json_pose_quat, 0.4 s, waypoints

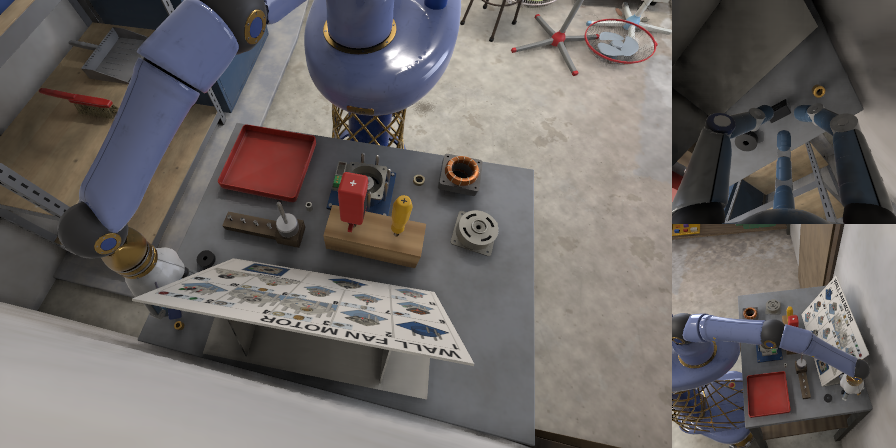R 675 -210 49, 7 6 -100, 39 -92 -2, 29, tips 0 -23 147, 19 11 146, -20 11 146. Base. Camera 760 140 688, -41 -14 -90, -23 97 -5
{"arm": {"position": [0.675, -0.210, 0.049], "rotation": [0.020, -0.979, -0.201, -0.041], "gripper": 0.029, "thumb": [0.000, -0.023, 0.147], "index": [0.019, 0.011, 0.146], "middle": [-0.020, 0.011, 0.146]}, "base": [0.000, 0.000, 0.000]}

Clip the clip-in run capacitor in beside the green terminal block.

{"arm": {"position": [0.677, -0.207, 0.029], "rotation": [0.022, -0.979, -0.198, -0.042], "thumb": [0.000, -0.023, 0.146], "index": [0.020, 0.011, 0.146]}}
